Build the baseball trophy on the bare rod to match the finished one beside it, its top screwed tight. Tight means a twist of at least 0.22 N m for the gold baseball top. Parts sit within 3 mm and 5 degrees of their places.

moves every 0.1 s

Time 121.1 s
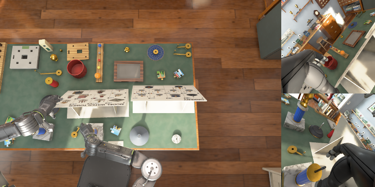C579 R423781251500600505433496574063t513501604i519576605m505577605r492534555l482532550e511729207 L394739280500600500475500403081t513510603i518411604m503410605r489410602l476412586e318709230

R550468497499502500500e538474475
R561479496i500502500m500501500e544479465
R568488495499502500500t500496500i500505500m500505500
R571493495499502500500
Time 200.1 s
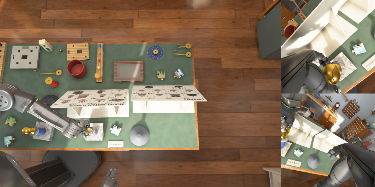C579 R463730198500600500540500592072t513496605i520581606m506582605r492534555l482533550e442713107 L422773251500585447501447415055t513495605i520427605m505427605r492467555l482467550e361691285

L493499499501438500500t500496500i500504500m500505500
L495499499501462500500t500496500i500505500m500505500
Lt500496500i500505500m500505500
L498500500500495500500t500496500i500505500m500502500
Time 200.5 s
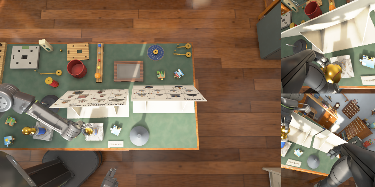C579 R463730198500600500540500592072t513496605i520581606m506582605r492534555l482533550e442712107 L422773251528585456545448428045t512490605i520432606m505433606r492467555l482467550e361689284

Lt500500499i500501500
Lt501494499i499502499m500503499r500500499
L499499500500504500500t501488498i499505499m500506498r500500498l500500498
L501499500500524500500t501484498i499507499m500508498r500500497l501500498
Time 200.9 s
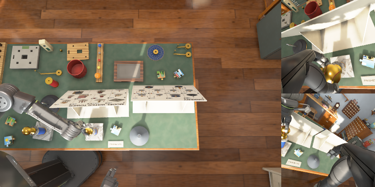C579 R463730198500600500540500592072t513496605i520581606m506582605r492534555l482533550e442712107 L422773251526585455543448427043t513489604i520433605m505433605r492467554l482467549e361689284

L503499501500548500500e500509504
L505499501500564500500i500509499m500509498r500500498l501500498
L506500500500571500500r500500498
L506500499500573500500r500500498l500500498e503517504
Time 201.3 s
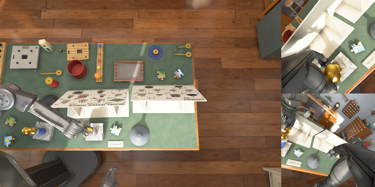C579 R463729198500600500540500592072t513496605i520581606m506582605r492534555l482533550e442713107 L423773251489585448484447416042t512488604i520433605m505433605r492467551l483467546e361693286

L505500497500574500500t501485498r500500498l500500498e504515502
L504500495500575499500e505514500
L503500494499575499500t502485498r500500498l500500498e506515499
L502499493499574499500e507516498
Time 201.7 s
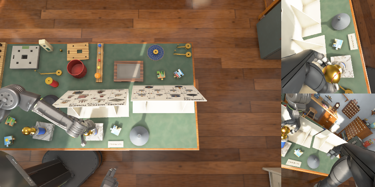C579 R463730198500600500540500592072t513496605i520581606m506582605r492534555l482533550e442713107 L423773251456585470431447451042t511489604i520434605m505434605r492467550l482467545e362698286

L501499493499574500500e508517497
L499499492500574500500t503484498i499507499r499499499l500499499e507516497
L498499492500575500500e507514496
L496499492499575499500e507512496
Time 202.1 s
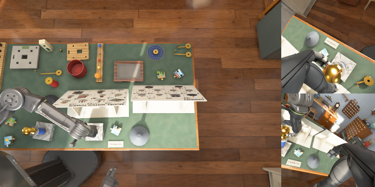C579 R463730198500600500540500592072t513496605i520581606m506582605r492534555l482533550e442713107 L424773251451585520421447530042t513489604i520434605m505434605r491466548l482466543e364703285

L495499493499574500500e505511497
L493499494499574500500m500507499r500499499l500499500e504506497
L492499495500574500500e503500497
L492499496500575500500e501497498
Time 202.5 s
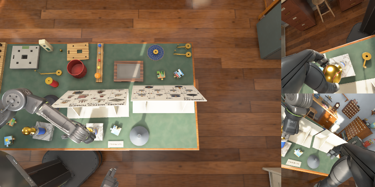C579 R463730198500600500540500592072t513496605i520581606m506582605r492534555l482533550e442713107 L423773250484585550472447580042t513489604i520434605m505435605r491465547l482465543e365705285

L492499498500575500500e501491497
L491500499500574501500e499492499
L492499501500574501500e498488499
L492500503500574501500t499484498m500507498r500499500e496488501
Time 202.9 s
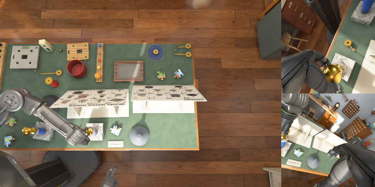C579 R463730198500600500540500592072t513496605i520581606m506582605r492534555l482533550e442713107 L423773250528585545544447572042t514489604i520434605m505435605r492465547l482465543e365702284

L493500504500574501500e495488502
L495500506500574500500e495489502
L496500506500574500500e494490503
L498500507500574500500e494494504
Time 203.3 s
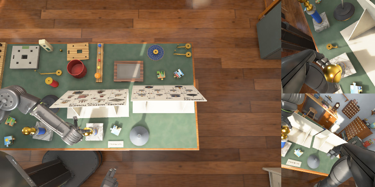C579 R463730198500600500540500592072t513496605i520581606m506582605r492534555l482533550e442713107 L422773250553585508584447513042t514489604i520434605m505435605r492464547l482465543e363697286

L499500506500570501500t499488499i500505500m500505499e494500506
L500500504500551501500t500496500i500502500m500502500e495501505
L499500501500524500500t501501500i500499500m500499500e499503502
L499500498500486500500t500501500
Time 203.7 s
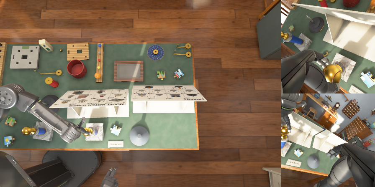C579 R463730198500600500540500592072t513496605i520581606m506582605r492534555l482533550e442712107 L422773250549585480579447470045t514490605i520433605m505433605r492464547l482465543e361697287

L498500496501455500500t500502500i500498500m500498500e506497493
L499499494500435500500t500502500i500498500m500498500e509494489
L499499493500428500500t500506500i500494500m500494500r500501501l500501501e510493487
L500498493500426500500t500504500m500494500r500501504l500500502e510493487
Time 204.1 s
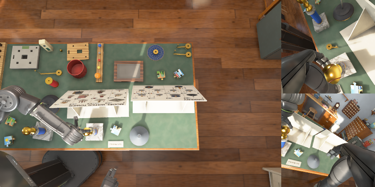C579 R463730198500600500540500592072t513496605i520581606m506582605r492534555l482533550e442713107 L423773250550585518580447530053t514494605i520428605m505429605r492465548l482465544e363696284

L501499494500426500500t499503500r500501503l500502504e510494487
L502499495500426500500r500501506l500501502e509493487
L503500497500426500500t499500500l501502503
L504500498500426500500m501499500e505501494
